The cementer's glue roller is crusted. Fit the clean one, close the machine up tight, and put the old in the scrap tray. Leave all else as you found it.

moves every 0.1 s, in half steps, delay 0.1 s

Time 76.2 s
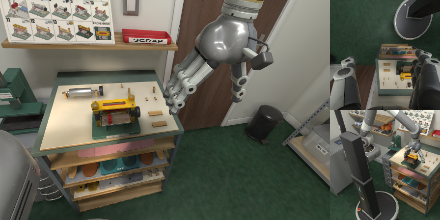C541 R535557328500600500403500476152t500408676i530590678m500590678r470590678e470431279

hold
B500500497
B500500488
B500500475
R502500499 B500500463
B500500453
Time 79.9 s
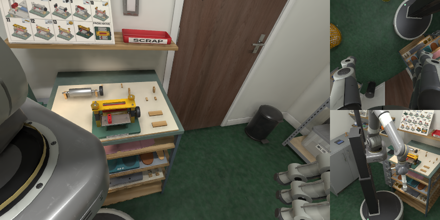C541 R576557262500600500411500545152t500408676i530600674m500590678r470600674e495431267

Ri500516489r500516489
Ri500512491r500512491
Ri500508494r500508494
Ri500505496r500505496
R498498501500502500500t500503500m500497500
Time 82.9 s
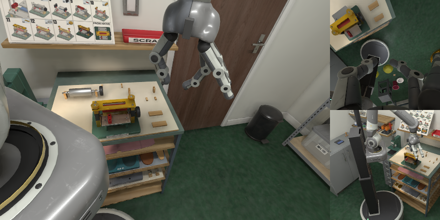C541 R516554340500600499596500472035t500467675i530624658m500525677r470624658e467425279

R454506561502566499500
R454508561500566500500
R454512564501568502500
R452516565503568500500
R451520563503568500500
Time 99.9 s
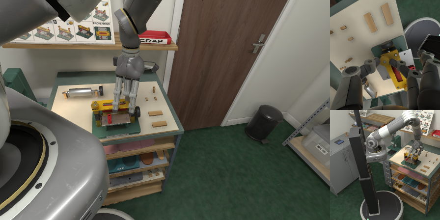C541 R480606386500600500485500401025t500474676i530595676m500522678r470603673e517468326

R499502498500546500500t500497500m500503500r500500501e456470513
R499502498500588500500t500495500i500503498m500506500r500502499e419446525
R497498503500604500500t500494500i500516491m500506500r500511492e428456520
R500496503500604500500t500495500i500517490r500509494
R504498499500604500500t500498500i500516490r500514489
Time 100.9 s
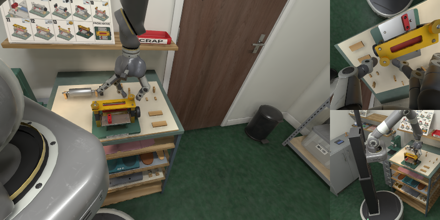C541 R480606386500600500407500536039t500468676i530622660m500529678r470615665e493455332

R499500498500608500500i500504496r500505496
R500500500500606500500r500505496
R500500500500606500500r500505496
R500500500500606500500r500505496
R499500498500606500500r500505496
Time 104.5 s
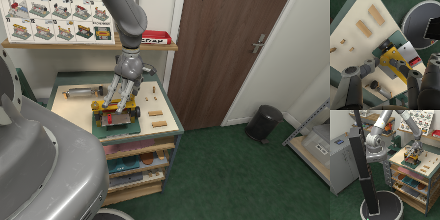C541 R480606386500600500471500404023t500475676i530620661m500521678r470620661e440458342

R502498499500392500500i500493505m500479492r500494505
R502498499500394500500i500496503r500495503e558480491
R500498500500394500500i500499500m500480492r500496503
R500500500498392501500i500501499r500498502
R500500500498392501500
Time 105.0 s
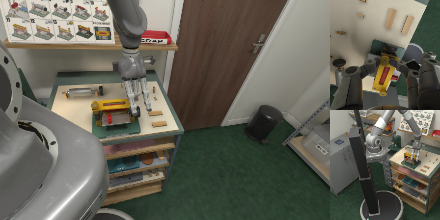C541 R480606386501600500568499427022t500476675i530606672m500521677r470608671e454454340

R500498500501394502500
R500498500501394502500i500504497r500497501
R500500500498394501500
R500500500498394501500r500495503
R499500498500392500500r500493504
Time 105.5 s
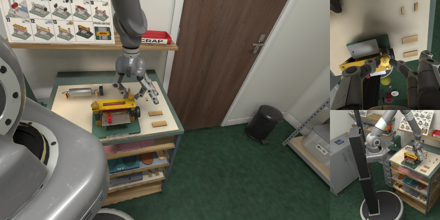C541 R480606386500600500598500521022t500476675i530602674m500521677r470605671e467452338

R499500498500394500500
R499500498498394501500
R499500498498394501500
R499500498501394502500
R499500498501394502500
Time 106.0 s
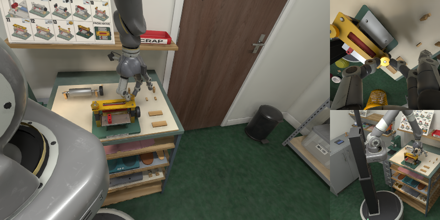C541 R480606387500600500531500595022t500476675i530602674m500521677r470599675e478452335

R499500498498392501500
R500500497497392500500
R500500497500394500500
R500500497500394500500
R500500497500394500500
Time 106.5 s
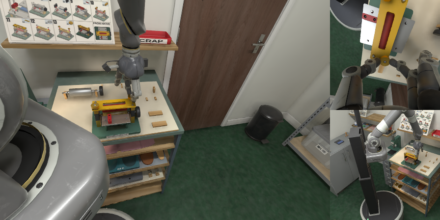C541 R480606387500600500434500575022t500476675i530602674m500521677r470599675e489454333

R500500497498394501500
R500500497498394501500
R500502497500394500500
R500500497500392500500
R500500497500394500500
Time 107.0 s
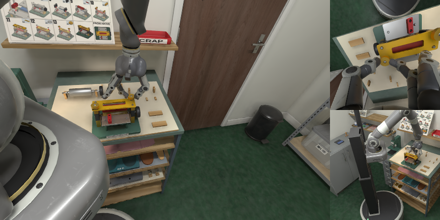C541 R480606387500600500402500481022t500476675i530602674m500521677r470599675e499457331

R500502497500396500500
R500502497500398500500
R502502499500398500500
R500502497500400500500e545526489
R502500499500430500500e544526487
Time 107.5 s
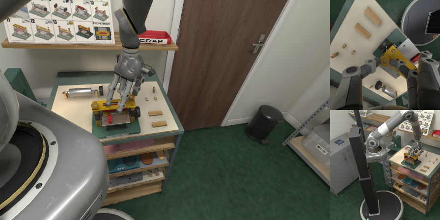C541 R480606386500600500464500407022t500476675i530602674m500521677r470599675e509462328

R502500499500472500500
hold
hold
Rt500512496i500506497m500481493r500499500
Rt500505498i500503499m500491497
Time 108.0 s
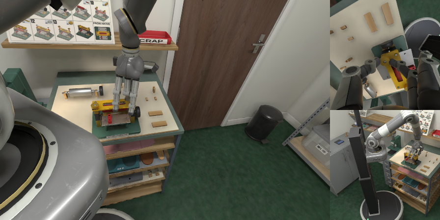C541 R480606386500600500485500401022t500476675i530602674m500521677r470598675e512464327

Rt500499500i500499500m500501500r500501500
R502502499500508500500t500498500i500497502m500502500r500501500
R502502499500544500500t500498500m500503500e472484510
R500500500500582500500t500497500m500504500
R498498501500600500500t500495500i500510494m500505500r500509494
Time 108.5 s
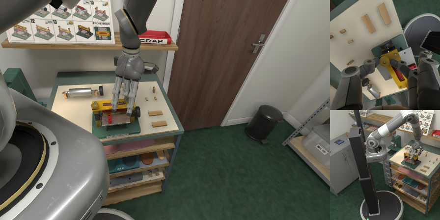C541 R480606386500600500470500404027t500473676i530601675m500523678r470599675e509462328

R500498500500602500500t500494500i500513491m500504500r500515491
R502500499500604500500t500497500i500517488m500503500r500516490
R500500500500606500500i500511492r500515489
R498500501500608500500i500508494r500510492
R500498500500608500500i500505496r500508493
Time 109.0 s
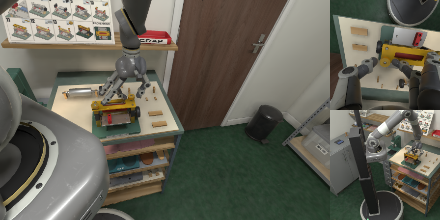C541 R480606386500600500404500472038t500468676i530615665m500529678r470616664e500458331

R502500499500606500500i500505495
R500500500500606500500i500505495
R498498501500606500500i500505496
R499498498500606500500i500505496r500501499
R500500500500606500500
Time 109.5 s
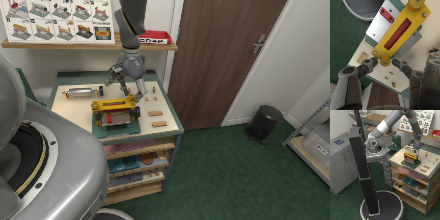C541 R480606386500600500435500576038t500468676i530620661m500529678r470624657e488454333

R502500499500606500500i500504496
R500500500500606500500
R499500498500608500500
R500500500500606500500
R500500500500606500500
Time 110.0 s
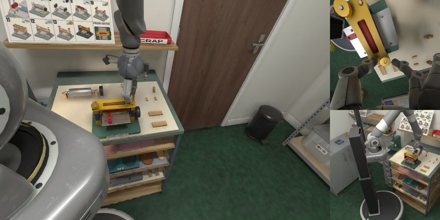C541 R480606386500600500533500594038t500468676i530624657m500529678r470625657e477452336

R500500500500606500500
R500500500500606500500
R500500500500606500500
R499500498500606500500
R499500498499606498500
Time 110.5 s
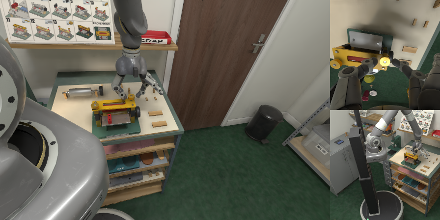C541 R480606386499600500598501519038t500468676i530625657m500529678r470625657e465452338

R500500500499606498500
R500500500502606499500
R500500500502606499500
R500500500500606500500
R500500500500606500500
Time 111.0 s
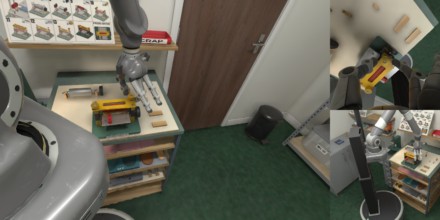C541 R480606386500600500566500425038t500468676i530625657m500529678r470625657e452454340

R500500500499606498500e454514507
R500500500499606498500
R500500500500606500500
R500500500500602500500
R502500499499568498500
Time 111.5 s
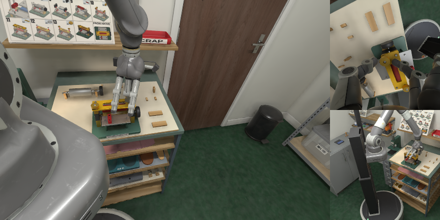C541 R480606386500600500479500402038t500468676i530625657m500529678r470625657e442458341

R500500500500526500500
R502500499500504500500
hold
Rt500502500m500498500
Rt500505500m500496500
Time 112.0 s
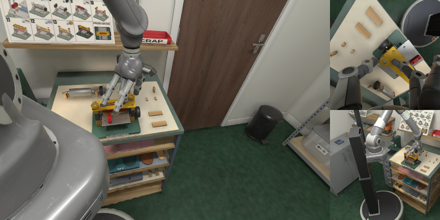C541 R480606386500600500450500413038t500468676i530625657m500529678r470625657e437460342

hold
R500500500t500505500m500496500
Rt500505500m500496500
Rt500501500m500496500
R500500500500496500500t500501500m500499500
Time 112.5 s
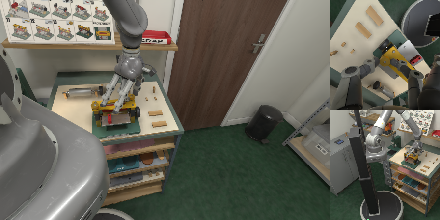C541 R480606386500600500450500413027t500473676i530625657m500524678r470625657e437460342

R500500500500462500500t500506498i500496503m500491497r500496503
R500500500500420500500t500512496i500493506m500483494r500493506
R502500499500398500500t500515495i500492506m500480492r500492506
R502498499500392500500i500492506r500492506
R502498499500392500500t500514495i500492506m500481493r500492506
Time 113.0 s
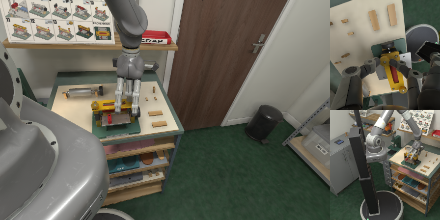C541 R480606386500600500520500402023t500475675i530616663m500521677r470616663e446456341

R502498499500394500500i500492505r500492505
R502498499501394502500i500492505r500492505
R500498500501394502500i500492505r500492505
R500498500500392500500i500492504r500492504e552490491
R500498500500392500500i500492504r500492504
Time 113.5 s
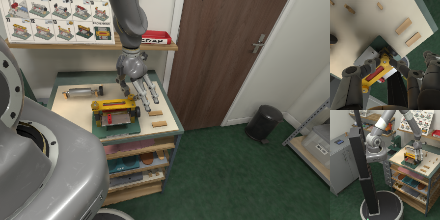C541 R480606386500600500591500458022t500476675i530605671m500521677r470605671e457453339

R500498500498394501500i500493504r500493504
R500498497498394501500
R500500497500394500500i500495503r500495503
R500500497500394500500
R500498497498394501500
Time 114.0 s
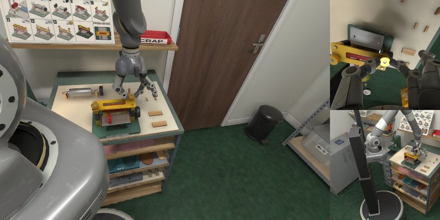C541 R480606386501600500582499557022t500476675i530596676m500521677r470596676e469452337

R502500499498394501500
R500500497498394501500
R500498497498394501500
R500500497498394501500
R500500497500392500500
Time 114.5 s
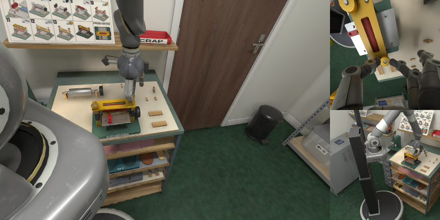C541 R480606387500600500492500600022t500476675i530595676m500522677r470595676e480452335

R500500497500392500500
R500500497498394501500
R502500499498394501500
R502500499500394500500
R500500497500394500500
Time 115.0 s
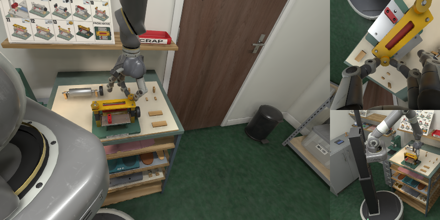C541 R480606387500600500410500544022t500476675i530595676m500522677r470595676e492455332

R500500497499394498500
R500500497499392498500
R500500497500392500500
R502500499500396500500
R502500499500398500500
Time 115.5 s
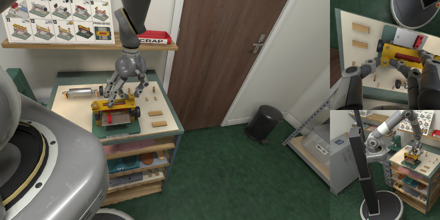C541 R480606387500600500422500437022t500476675i530595676m500522677r470595676e503459330

R500500497500398500500
R500500497500398500500e542526489
R500498500500424500500e544526487
R502494499500468500500
hold
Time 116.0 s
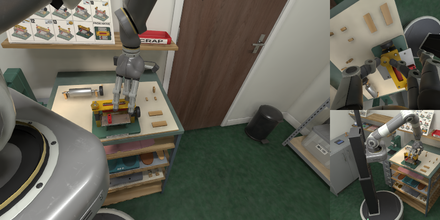C541 R480605386500600500485500401022t500476675i530595676m500522677r470595676e511463327

hold
R500498500
hold
hold
R500484500
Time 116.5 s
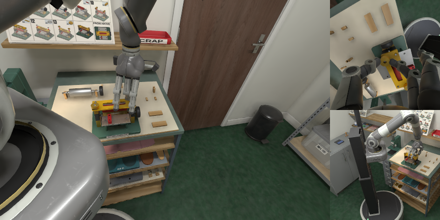C541 R480605386500600500485500401022t500476675i530595676m500522677r470595676e512463327

R503460500
R523454509500502500500
R556464524500504500500
R582492536498504501500
R590524540498506501500
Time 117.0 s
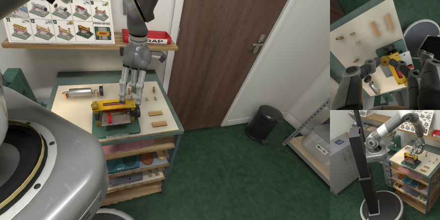C541 R488596390500600500483500401022t500476675i530595676m500522677r470595676e513460322

R582552536500506500500m500479492
R568572529502504499500e535566523
R552588522502504499500
R537598516
R522598511
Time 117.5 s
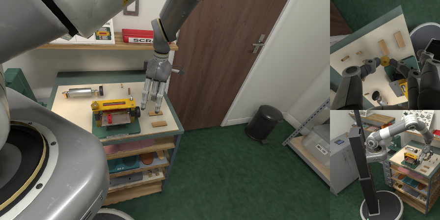C541 R508617399499600499478499402022t500476675i530595676m500522677r470595676e523480329

R509592505
R503572500
R500546500
R500522500
hold
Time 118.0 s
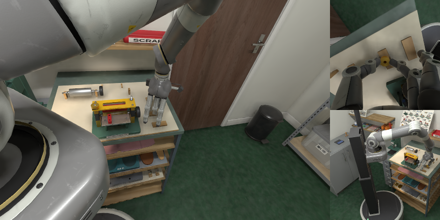C541 R510634399500600500478500402022t500476675i530595676m500522677r470595676e524492335

R499500498
hold
R500500500t500512496m500480493
Rt500506498m500490497
Rt500499500m500499500
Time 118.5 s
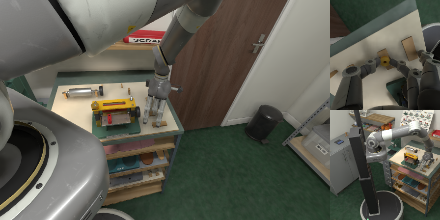C541 R510634399500600500478500402022t500476675i530595676m500522678r470595676e524492335

Rt500498500m500501500
Rt500497500m500503500
R500484500t500497500m500504500
R500460500t500495500i500510495m500505500r500510495
R499430498500502500500i500517491m500504500r500519490
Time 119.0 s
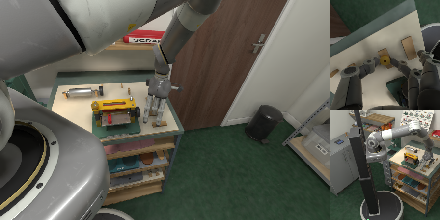C541 R510630400500600500478500402032t500472675i530597675m500527678r470597675e524489333

R499406498500504500500i500517490m500503500r500523486e499440467
R496394498500512500500i500516489e494432461
R492392496498520501500t500499500i500514490r500508493e485430463
R486392493498538501500i500510492r500507494e476428465
R480392491498560501500i500506495
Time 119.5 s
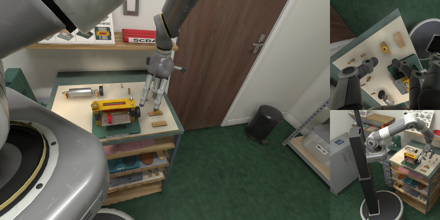C541 R508602399500600501461501408038t500469675i530622660m500529678r470620661e521469323

R473406486498578501500
R468426483498592501500r500501499
R465450482498600501500e438440491
R465468482498602501500r500501499e419442505
R466480484498600501500e423454507
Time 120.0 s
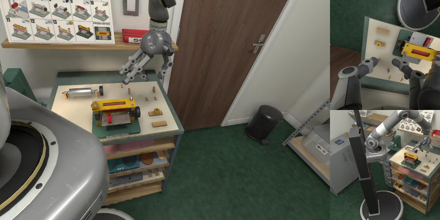C541 R499584394500600500404500471038t500468675i530624657m500529678r470624657e504451319

R466488484500598500500e443468503
R469496481500596500500
R469500481498596501500
R468500483498596501500
R466500484500598500500
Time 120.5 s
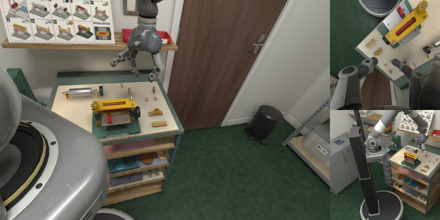C541 R490583389500600500420500560038t500468675i530624657m500529678r470625657e490444319

R465498482500600500500
R465500480500600500500
R465500482500600500500
R465500482498600501500
R466500481500600500500
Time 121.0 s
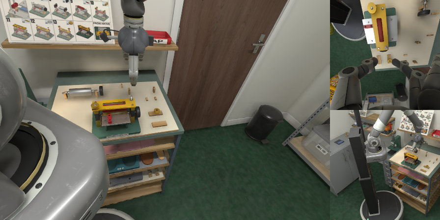C541 R481582385500600500496500600038t500468675i530624657m500529678r470625657e480440319

R466500481500602500500
R465498482500602500500
R466500484500600500500
R465500482500600500500
R465500482500600500500
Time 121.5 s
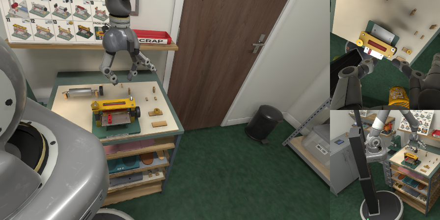C541 R471582379500600500586500551038t500468675i530624657m500529678r470625657e465436317

R466500481500600500500
R465502482500600500500
R465502482500600500500
R465504482500602500500
R466508481500602500500
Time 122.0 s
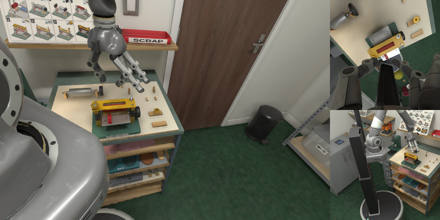C541 R461583374500600500590500456038t500468675i530624657m500529678r470625657e454435315

R466510481500600500500
R465514482500600500500
R465520482500602500500
R465530482500602500500
R468540483500596500500
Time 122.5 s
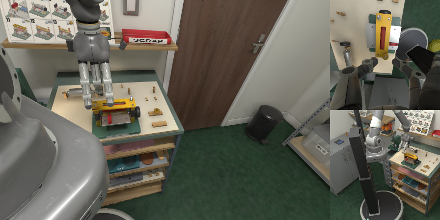C541 R453587370500600500523500403038t500468675i530624657m500529678r470625657e444436315

R477550488500570500500
R486550493500540500500e461532532
R496530495500516500500
hold
R502498499500500500500
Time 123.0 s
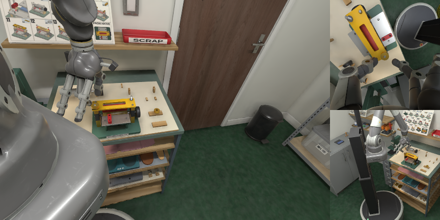C541 R448598367500600500477500403038t500468675i530624657m500529678r470625657e433442321

hold
hold
hold
R500502500
R500518500e491512515
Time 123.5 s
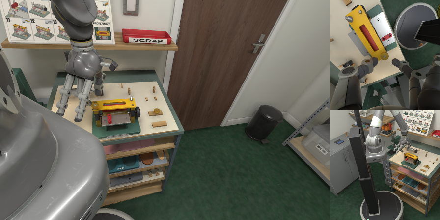C541 R448598367500600500477500403038t500468675i530624657m500529678r470625657e433443321

R498534501e486522527
R498538501e483526530
R501532502e483524524
R502518499e492514512
Re500502503
